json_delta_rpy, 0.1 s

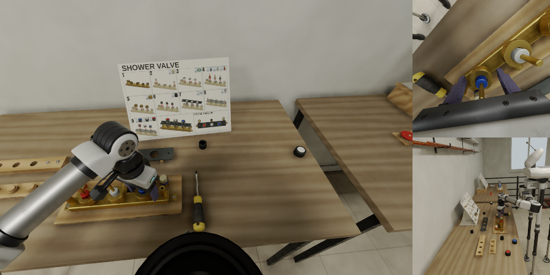R 509 151 69, 0 1 -100, 45 89 1, 68. Base. Head -6 47. Camera 249 -8 561, 68 -7 -73, -10 -100 0

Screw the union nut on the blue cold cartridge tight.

{"arm": {"rotation": {"roll": 0.0, "pitch": 0.0, "yaw": 1.7}}}
